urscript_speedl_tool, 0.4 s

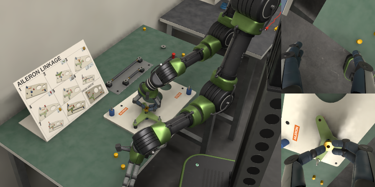R 57 1206 1257, -3 100 2, 99 3 -10, 13, tips 0 -14 128, 12 17 130, -12 16 131. L -16 1162 854, -28 94 -18, 7 20 98, 126, tips 0 75 145, 12 -74 147, -12 -74 147. Base. Camera 1270, 2 66 75, 100 -2 0

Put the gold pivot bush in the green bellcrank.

speedl(in_tool([0.000, -0.001, 0.020, 0.00, 0.00, 0.00]), a=5) # right
rq_move(254) # right
set_thumb([0.000, 0.000, 0.000]) # right
set_index([0.000, 0.000, 0.000]) # right
set_middle([0.000, 0.000, 0.000]) # right
speedl(in_tool([0.000, 0.000, 0.000, 0.00, 0.00, 0.00]), a=5) # left
rq_move(0) # left
set_thumb([0.000, 0.000, 0.000]) # left
set_index([0.000, 0.000, 0.000]) # left
set_middle([0.000, 0.000, 0.000]) # left
set_base([0.000, 0.000, 0.000])
